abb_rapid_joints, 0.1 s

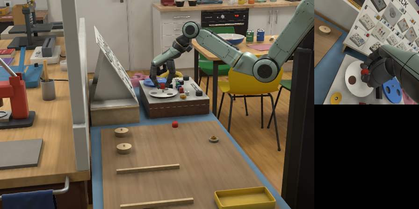R joints 86 24 96 11 -85 -16, 177 -619 127, 0 0 -100, 38 -92 0, 13, tips 19 41 148, 31 74 150, 8 72 149, -14 51 67. Torso joints 720. Base. Camera 1725 138 656, -84 -43 -34, -45 89 -2
MoveAbsJ [86.4,24.0,96.3,11.3,-84.9,-16.3], vmax, fine, tool0;
g_MoveTo 12.8;
Set_thumb [19.2,41.2,147.5];
Set_index [30.6,74.3,149.8];
Set_middle [7.9,71.8,148.9];
Set_ring [-13.7,51.3,67.0];
Set_torso [719.6];
Set_base [0.0,0.0,0.0];

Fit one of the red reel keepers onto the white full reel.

MoveAbsJ [86.8,24.2,95.5,11.3,-84.1,-16.8], vmax, fine, tool0;
g_MoveTo 0.0;
Set_thumb [21.2,57.8,142.0];
Set_index [28.5,62.8,146.1];
Set_middle [7.8,65.8,146.3];
Set_ring [-13.6,51.4,66.9];
Set_base [-0.1,0.0,0.0];
